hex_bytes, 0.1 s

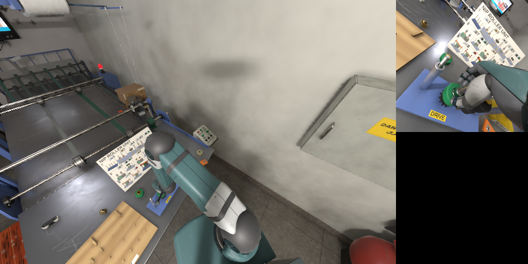R -252 886 360, 0 100 0, -79 0 61, 40, tips 15 19 125, 23 74 125, 6 74 126. Base. Camera 993, 0 69 72, 100 0 0

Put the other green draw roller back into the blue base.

7FD7FC7A18008008009177FF7DF80080181780180081D801800800800
